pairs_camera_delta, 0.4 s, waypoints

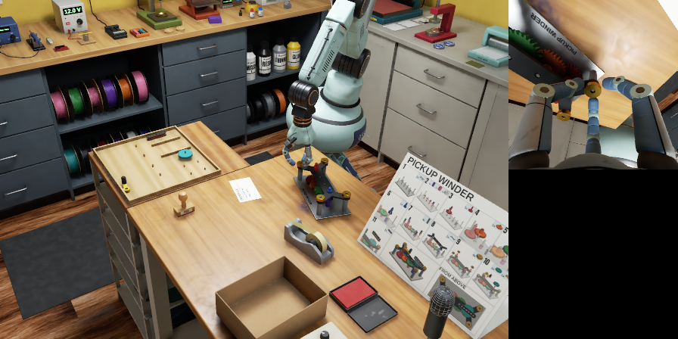R 157 -25 1717, 1 83 56, -44 -50 75, 32, tips 0 -24 146, 21 12 146, -20 12 147. Base. Camera 1824, 1 -83 -56

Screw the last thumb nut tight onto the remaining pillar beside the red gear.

position x=-1 y=+0 z=+0 grip=-16 thumb thumb_x=+0 thumb_y=+10 thumb_z=+0 index index_x=-9 index_y=-5 index_z=+0 middle middle_x=+5 middle_y=-3 middle_z=-1 | base forward=+0 left=+0 turn_left=+0.0
